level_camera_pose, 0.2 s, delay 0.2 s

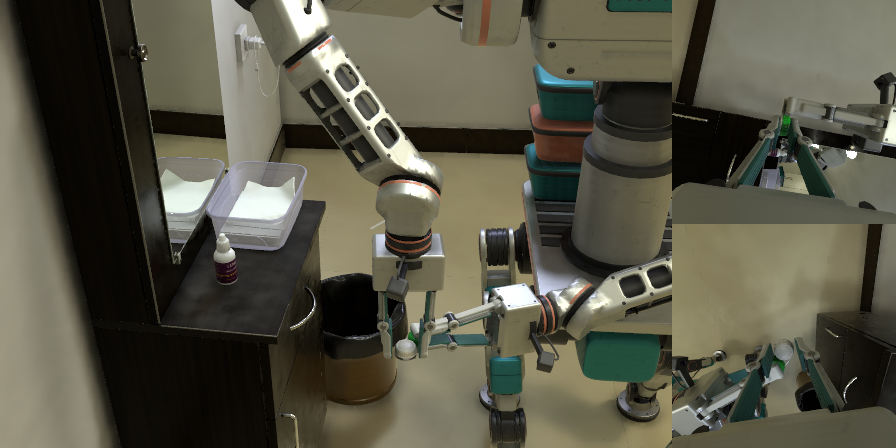R 81 823 954, 0 100 0, -100 0 2, 39. L 110 840 990, -97 0 -23, 0 -100 0, 14. Camera 864, -2 54 84, 100 3 0
R520706489500600500400500502039 L528710497403500477500400500014

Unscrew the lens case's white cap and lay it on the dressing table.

R520706489500600500426500567039 L527710498403500477500400500000
